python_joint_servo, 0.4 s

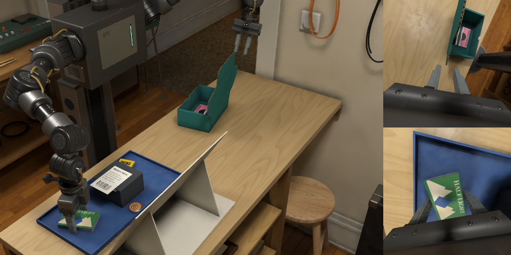R joints 109 57 -134 62 -69 22 -109, 515 -634 870, 0 0 -100, -41 91 0, 77. L joints 132 38 -127 92 -61 46 -109, 549 275 1087, -3 -35 -93, -98 -19 10, 30. Torso joints 676. Base. Camera 1380 -1245 1879, -48 67 -56, 82 57 -1
right.servo_j([1.901, 0.995, -2.338, 1.085, -1.212, 0.376, -1.905])
right.gripper.move(0.077)
left.servo_j([2.309, 0.659, -2.222, 1.601, -1.063, 0.804, -1.910])
left.gripper.move(0.030)
torso.move(0.676)
base.move(0.000, 0.000, 0.000)

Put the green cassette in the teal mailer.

right.servo_j([1.902, 0.994, -2.338, 1.082, -1.213, 0.378, -1.907])
right.gripper.move(0.071)
